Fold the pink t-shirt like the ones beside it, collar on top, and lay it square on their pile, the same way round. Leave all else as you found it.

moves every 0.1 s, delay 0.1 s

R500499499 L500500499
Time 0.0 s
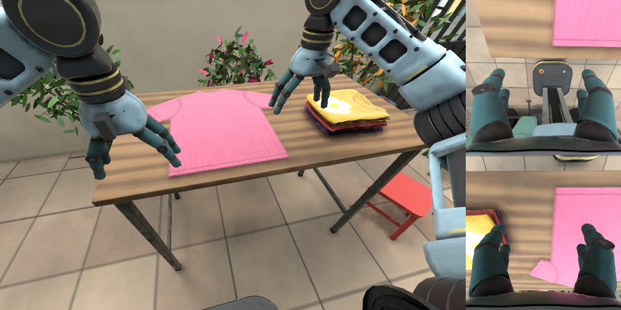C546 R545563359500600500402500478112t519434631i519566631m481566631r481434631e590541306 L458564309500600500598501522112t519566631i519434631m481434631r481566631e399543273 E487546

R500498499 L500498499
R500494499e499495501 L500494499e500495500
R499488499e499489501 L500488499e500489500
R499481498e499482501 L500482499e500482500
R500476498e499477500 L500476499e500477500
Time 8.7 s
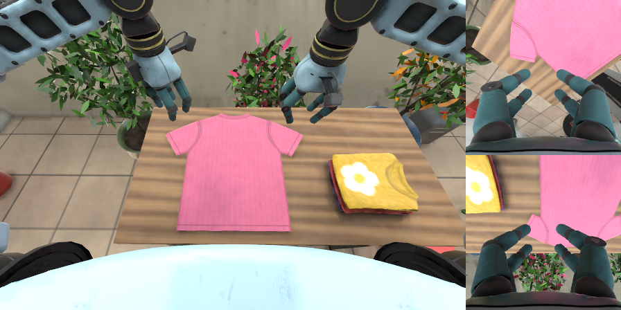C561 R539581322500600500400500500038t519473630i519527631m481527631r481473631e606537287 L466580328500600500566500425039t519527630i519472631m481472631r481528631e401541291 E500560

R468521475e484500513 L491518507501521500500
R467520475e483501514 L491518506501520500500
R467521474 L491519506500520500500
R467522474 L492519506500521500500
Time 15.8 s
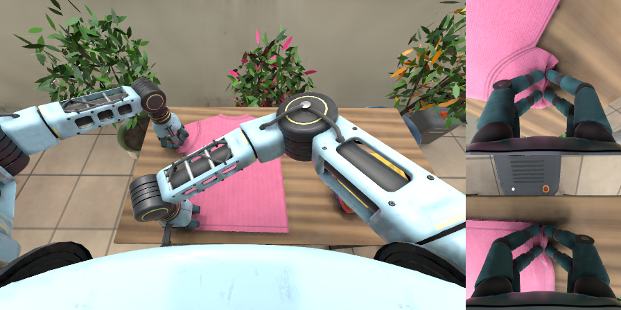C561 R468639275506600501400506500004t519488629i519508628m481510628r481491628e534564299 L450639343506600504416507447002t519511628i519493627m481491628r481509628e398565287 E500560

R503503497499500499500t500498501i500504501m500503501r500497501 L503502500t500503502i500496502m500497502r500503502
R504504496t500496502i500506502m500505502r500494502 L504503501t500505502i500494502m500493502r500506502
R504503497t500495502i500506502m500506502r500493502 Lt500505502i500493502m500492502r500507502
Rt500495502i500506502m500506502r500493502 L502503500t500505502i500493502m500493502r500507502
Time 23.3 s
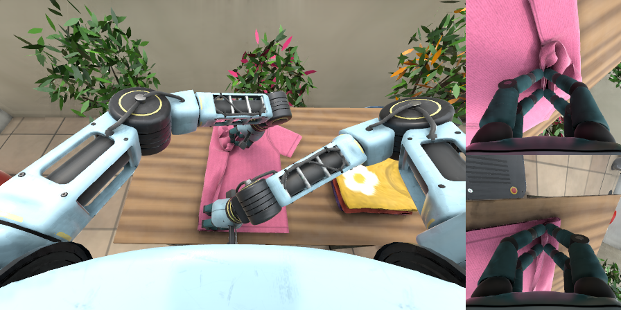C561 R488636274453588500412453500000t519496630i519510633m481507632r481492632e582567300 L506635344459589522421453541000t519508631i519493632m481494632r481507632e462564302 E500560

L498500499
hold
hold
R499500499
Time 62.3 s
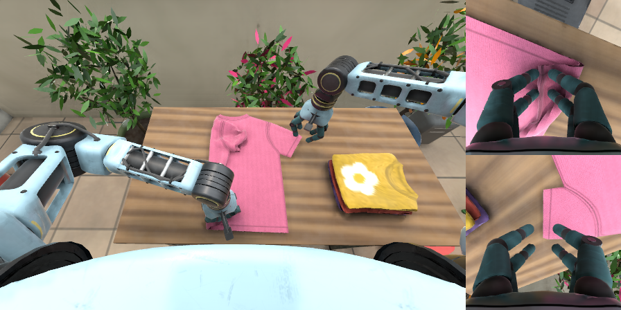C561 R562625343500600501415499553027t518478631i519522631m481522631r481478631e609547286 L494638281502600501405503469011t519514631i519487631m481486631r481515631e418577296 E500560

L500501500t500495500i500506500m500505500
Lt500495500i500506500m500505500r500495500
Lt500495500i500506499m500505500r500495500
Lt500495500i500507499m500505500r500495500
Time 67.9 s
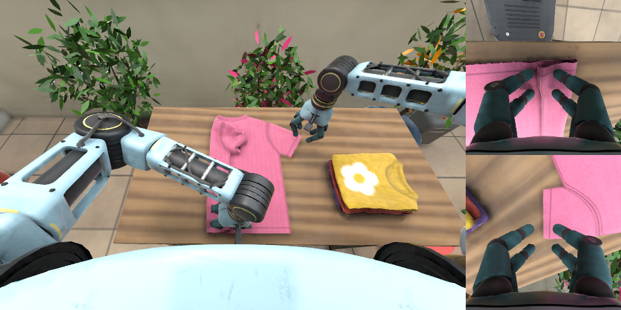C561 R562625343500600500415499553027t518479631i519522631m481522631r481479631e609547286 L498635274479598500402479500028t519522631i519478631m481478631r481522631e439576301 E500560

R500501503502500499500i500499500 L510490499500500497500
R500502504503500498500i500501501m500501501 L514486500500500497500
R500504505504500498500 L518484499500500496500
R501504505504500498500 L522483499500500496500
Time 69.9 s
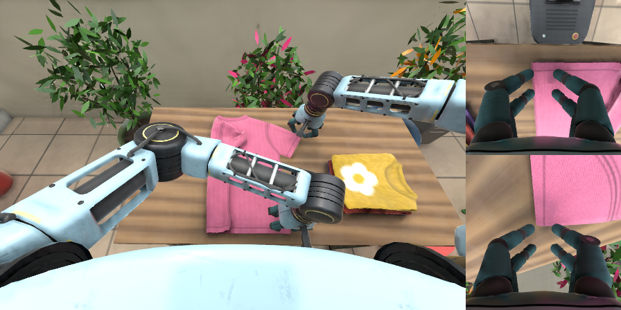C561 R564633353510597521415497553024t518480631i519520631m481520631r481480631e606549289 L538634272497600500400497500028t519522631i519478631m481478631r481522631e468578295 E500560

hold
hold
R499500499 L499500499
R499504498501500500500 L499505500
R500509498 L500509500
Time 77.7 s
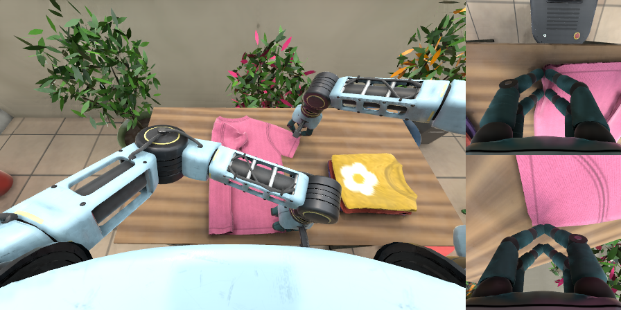C561 R562633353510597523415496553000t518496630i519506632m481505631r481495631e606550289 L539637273497600500400497500000t518509632i519493632m481494632r481510632e467579294 E500560

R499506500498500498500t500481501i500518500m500519500r500481500
R500508499498500497500t500482501i500519501m500519501r500481501
R500511499r500486501
R499512499
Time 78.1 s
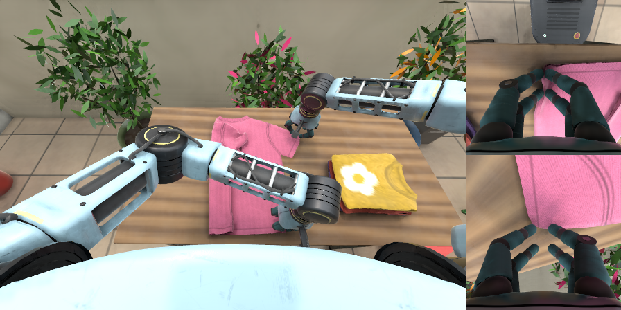C561 R562635353512597521415499553023t518480631i519518631m481518631r481481631e604551291 L539637273497600500400497500000t518509632i519493632m481494632r481510632e467579294 E500560

R500512500
R500511500
R500508500
R500506499
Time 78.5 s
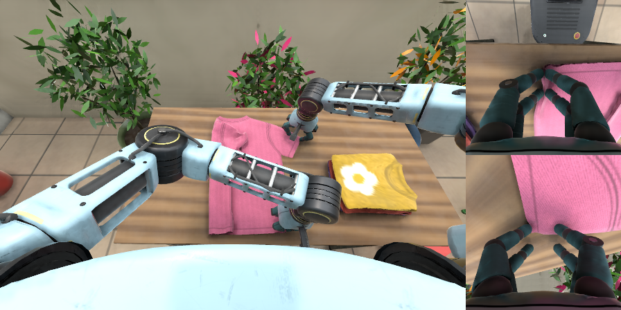C561 R562638353513597521415500553032t518475631i519524631m481525631r481475631e603552292 L539637273497600500400497500000t518509632i519493632m481494632r481510632e467579294 E500560

R500505499 L500500500
R500503498t501499501i500502501
hold
Ri500503501
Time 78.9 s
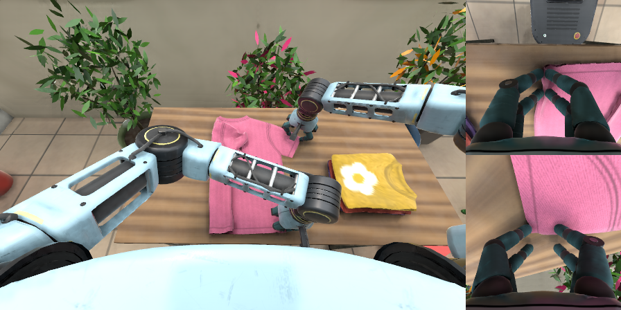C561 R562639354513597521415500553032t518475631i519524631m481525631r481475631e603553292 L539637273497600500400497500000t518509632i519493632m481494632r481510632e468579295 E500560

hold
R499503498
hold
Ri500503501
Rt500498500
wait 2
Rt500504501i500497501m500495500r500505500
Ri500496501
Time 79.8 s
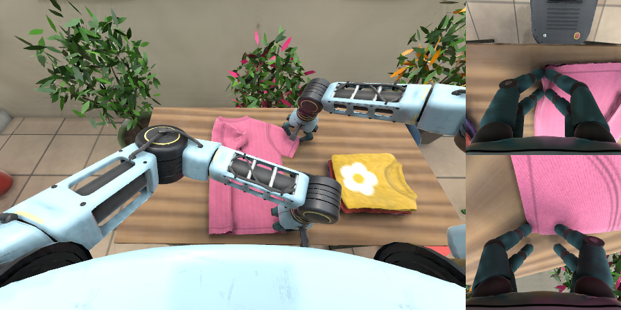C561 R562638353513597521415500553033t518475631i519524631m481525631r481475631e603553292 L539637273497600500400497500000t518509632i519493632m481494632r481510632e467579295 E500560

Rt500505500m500495500r500505500
Rt500507499i500495500m500495500r500505500
R499503499t500507499i500494500m500495500r500505500
R500502498t500506500m500495500r500505500
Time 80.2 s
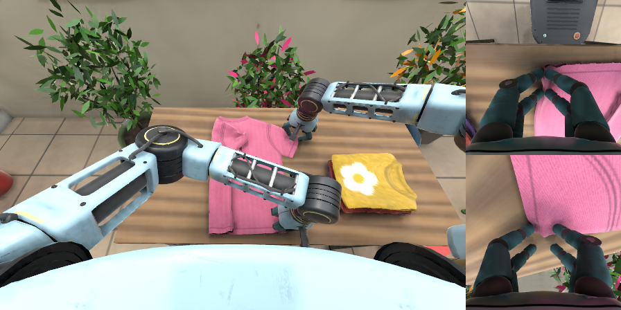C561 R562638353513597521415500553024t518481631i519521631m481518631r481481631e603553292 L539637273497600500400497500000t518509632i519493632m481494632r481510632e468579295 E500560

R501502498t500505500i500495500m500495500r500505500
Rt500505500i500495500m500495500r500505500
Rt500505500i500495500m500495500r500505500
Rt500505500i500495500m500495500r500505500
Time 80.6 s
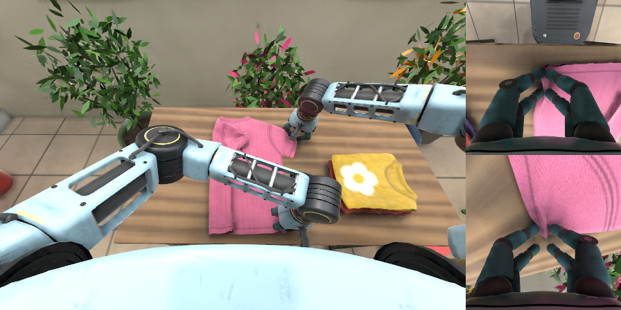C561 R562638353513597521415500553014t518487631i519517631m481513631r481486631e603552292 L539637273497600500400497500000t518509632i519493632m481494632r481510632e468579295 E500560

Rt500505500i500496500m500495500r500505500
Rt500505500i500496500m500495500r500505500
Rt500505500i500496500m500495500r500505500
Rt500505500i500501500m500495500r500506500
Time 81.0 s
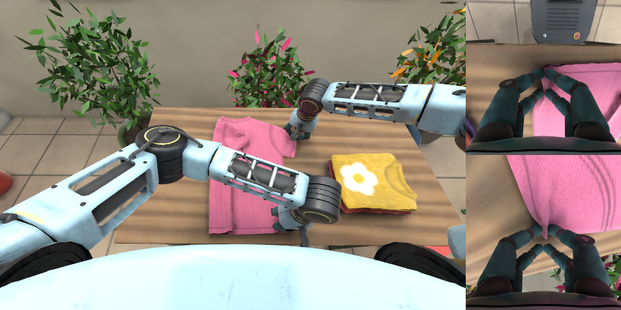C561 R562638353513597521415500553004t518492631i519513631m481507631r481493631e603552292 L539637273497600500400497500000t518509632i519493632m481494632r481510632e468579295 E500560

Rt500506499m500494499r500506499
Rt500507499m500493499r500507499
Rt500508496i500488496m500488494r500512494
Rt501515491i500475489m500476485r500525485
Rt501522486i500465480m500466475r500534475
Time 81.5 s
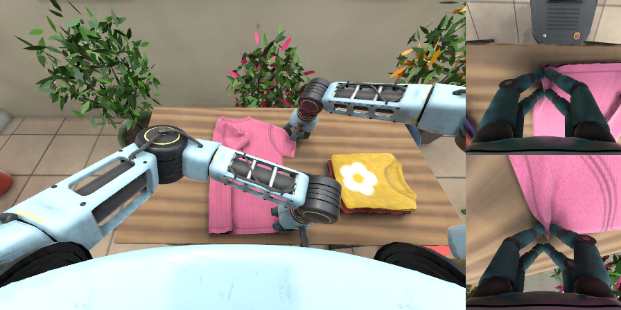C561 R562638353513597521415500553002t518496632i519515631m481506633r481494633e603552292 L539637273497600500400497500000t518509632i519493632m481494632r481510632e467579295 E500560

Rr500534475
hold
R499501499r500533476
R497498499500499499500 L498498499
R494494499499498499500 L497497499500500499500
R490488500499496499500 L496495499500500498500
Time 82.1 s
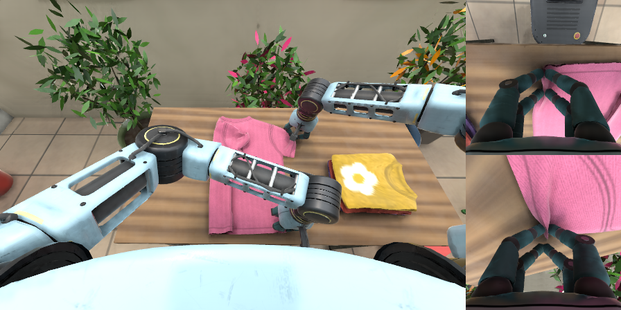C561 R562638353513597521415500553001t518496631i519513631m481505632r481495632e603552292 L539637273497600500400497500000t518509632i519493632m481494632r481510632e467579295 E500560

R486481500499495498500t500519489i500471485m500471481r500529481 L495494499500500497500
R482476499499493497500t500513493i500480491m500479488r500521488 L494492499500500496500
R479472499498492496500t500511494i500483493m500482490r500518490 L492491499500500495500
R476471500498491496500t500511495 L491490499500500495500
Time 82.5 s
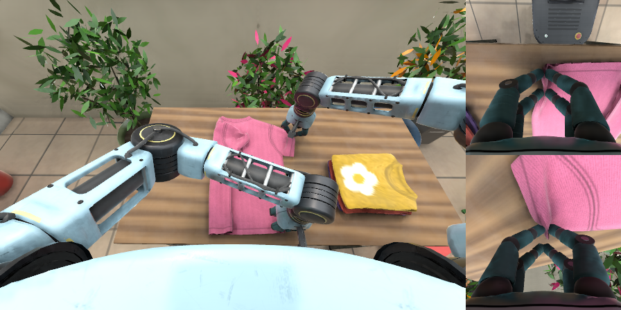C561 R558634353513597520413502549001t518496631i519513631m481505632r481495632e601550293 L538635273500600500400500500000t518509632i519493632m481494632r481510632e465579295 E500560

R473471501498490496500i500482493 L490490499500500494500
R471473500498490496500 L490491499500500494500
R470474500499490496500 L489492500500500494500
R469475500499490496500 L489493500500500495500
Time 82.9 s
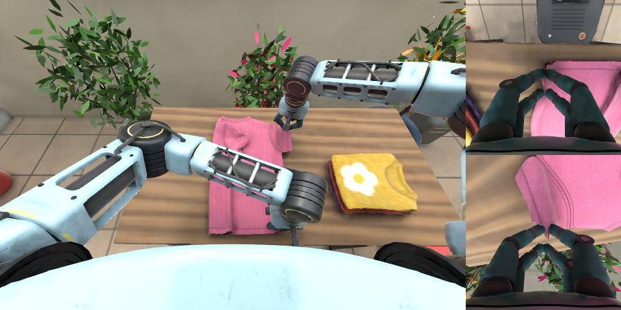C561 R549623353516597520408508537001t518495631i519513631m481505632r481495632e597547296 L535632273507600500400507500000t518509632i519493632m481494632r481510632e459578298 E500560

R469476500499490496500 L489493500500500495500
R468478500499490496500e475490511 L488494499500500495500
R467480500499490496500e472489511 L488495499500500494500
R466483500499490496500 L488496499500500494500
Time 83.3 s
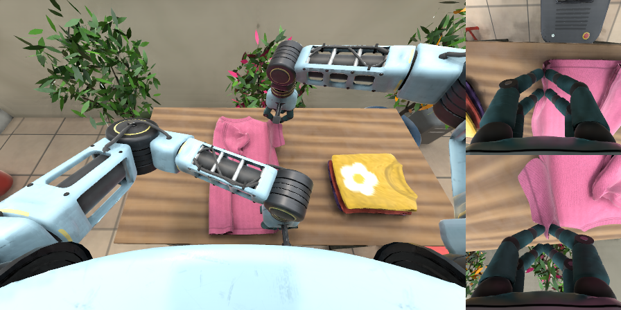C561 R539615353518596520404513526001t519495631i519513631m481505632r481495632e589543300 L531629273514599500401514500000t518509632i519493632m481494632r481510632e452578299 E500560

R465486500499490496500 L488496499500500495500
R466494499499490496500 L488499499500500495500
R466502499500490496500 L488501499500500495500
R467509498500490496500 L488503500500500495500
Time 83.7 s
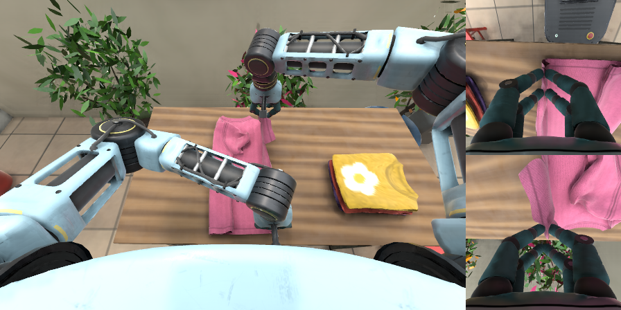C561 R527610354520596521403518514001t519495631i519513631m481505632r481495632e580540303 L527628273521598500402521500000t518509632i519493632m481494632r481510632e445579300 E500560

R467512498500490496500 L488504500500500494500
R467514498500490496500 L488505499500500494500
R468515499500490496500e466507504 L489505499500500494500
R469518499501490496500t500513494i500480491m500480489r500521489 L489506499500500495500
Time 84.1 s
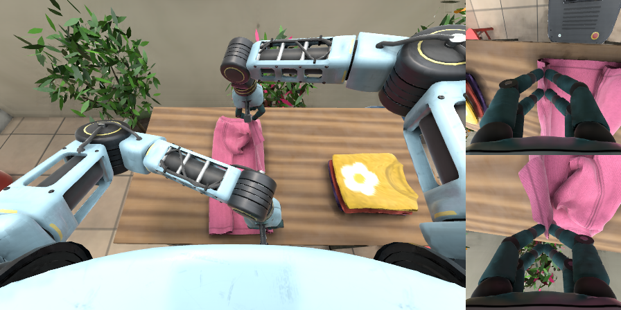C561 R516613354523595523403523502001t519495631i519513631m481505632r481495632e569543305 L524629273527596500404527500000t518509632i519493632m481494632r481510632e437580299 E500560

R470520499501490496500t500515492i500477489m500476486r500524486 L490507499500500495500
R472522498501490496500t500517490i500474486m500473483r500527483 L490508499500500495500
R473524498501490497500t500519489i500471484m500471481r500529481 L491508499500500494500
R475524498501490497500t500521487i500468481m500468478r500532478 L491508500500500494500
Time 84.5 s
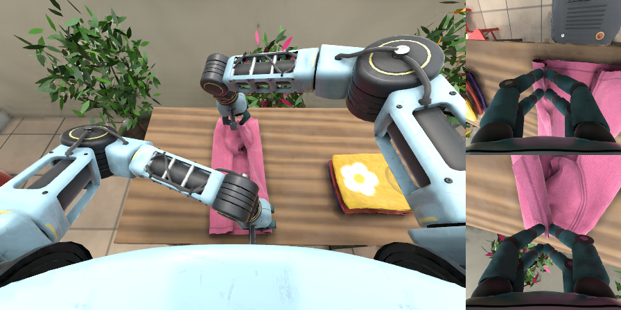C561 R505621354525593526404528491001t519496631i519513631m481505632r481495632e557547306 L520632273534594500406534500000t518509632i519493632m481494632r481510632e430581297 E500560

R477523498501491497500t499522486i500466479m500467476r500534476 L492508499500501495500
R481520498501492497500 L494507499500500495500
R485516499501493498500 L496506499500500496500
R490512499501495498500 L497505499500500497500
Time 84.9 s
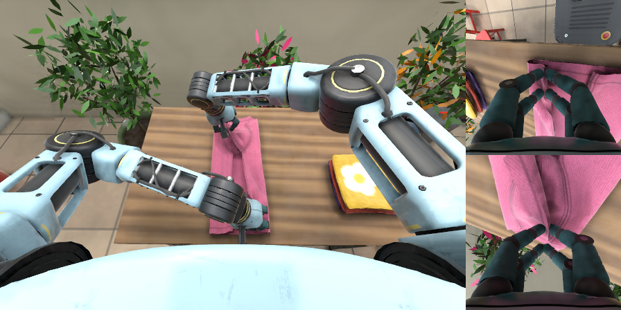C561 R497629353526592529407532481000t519496631i519513631m481505632r481495632e548553305 L518634273540592500408540500000t518509632i519493632m481494632r481510632e423583294 E500560

R494509499501496499500t500518490i500471484m500471481r500529481 L498504499
Rt500513493i500479490m500479488r500521488 L499502499500500499500t500475486
R499502499501499500500t500511495i500482493m500482491r500518491
hold
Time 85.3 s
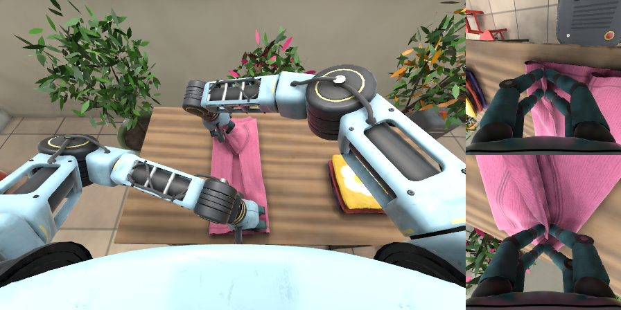C561 R494633353526591531409534476000t519496631i519513631m481505632r481495632e544555304 L517636273542591500409542500000t518509632i519493632m481494632r481510632e421583293 E500560

Ri500482492r500518490 L501500499
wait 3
R501499499 L501500499
R502499499 L502500499
hold
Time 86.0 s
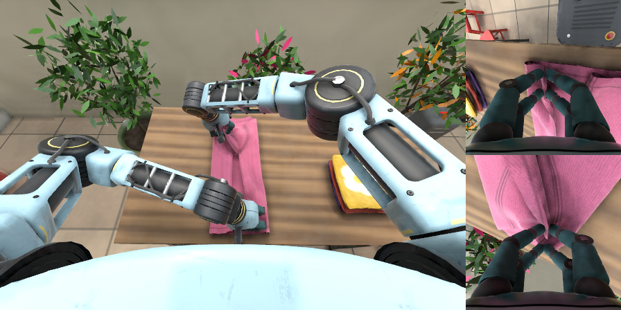C561 R494633353526591532409534476001t519496631i519513632m481505632r481495632e544555304 L517636273543591500409543500000t518509632i519493632m481494632r481510632e421583293 E500560

hold
hold
R499499499 L498500499
R497498498t500507496i500486493m500486492r500513492 L496499499t500480489i500529481m500528481r500470482
R494498497t500495499i500496497m500500497r500499497 L495499499t500495496i500510493m500509493r500489493
